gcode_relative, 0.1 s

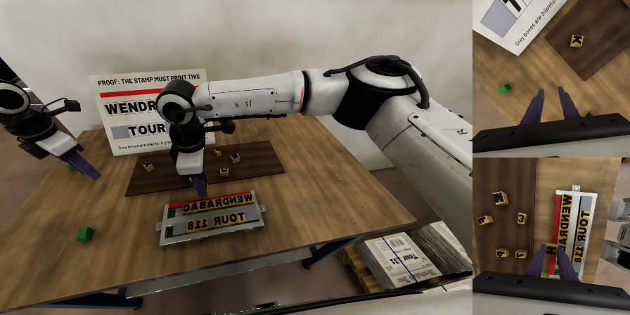R 417 55 79, 0 0 -100, -100 1 0, 29. L 514 407 81, 10 5 -99, -52 -85 -10, 37. Base. Camera 150 -10 466, 69 -9 -72, -12 -99 0

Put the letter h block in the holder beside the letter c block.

T1 G91 G1 X-9.0 Y18.5 Z-3.7 A0.2 B0.0 C0.9 S23.1
T2 G91 G1 X15.5 Y23.4 Z-1.8 A-0.3 B-0.7 C4.2 S37.1
